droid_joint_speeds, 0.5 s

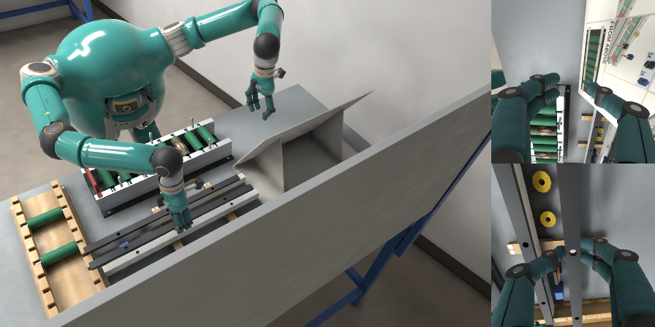R joints 119 36 -71 53 -90 95 -136, 656 -81 84, 7 0 -100, 100 -1 7, 14, tips 0 -16 144, 12 15 146, -12 15 146. L joints 141 87 -97 100 -66 96 41, 486 307 184, -1 0 -100, 100 0 -1, 35, tips 0 27 145, 12 -26 147, -12 -26 147. Torso joints 387. Base. Camera 1207 -290 984, -52 40 -75, 56 82 5

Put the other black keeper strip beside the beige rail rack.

[-0.11, 0.02, -0.01, 0.08, -0.03, -0.11, 0.03, 1.00, 0.000, -0.006, 0.004, 0.000, 0.005, 0.002, 0.000, 0.005, 0.003, 0.00, 0.00, 0.00, 0.00, 0.00, 0.00, 0.00, 0.72, 0.000, 0.000, 0.000, 0.000, 0.000, 0.000, 0.000, 0.000, 0.000, 0.000, 0.000, 0.000, 0.000]
